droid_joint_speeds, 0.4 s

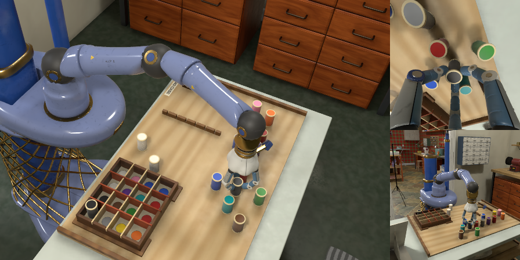R joints -14 66 -53 45 47 83 39, 688 -37 77, 0 0 -100, 52 -86 0, 28, tips 0 -23 146, 17 10 145, -19 11 146. Torso joints 468. Base. Camera 849 -806 1172, -25 61 -75, 90 43 6

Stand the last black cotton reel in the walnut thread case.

[-0.14, -0.42, -0.15, 0.49, -0.13, 0.06, -0.25, 0.91, 0.000, 0.008, -0.004, -0.008, -0.006, -0.005, 0.008, -0.005, -0.005, -0.003, 0.000, 0.000, 0.000]
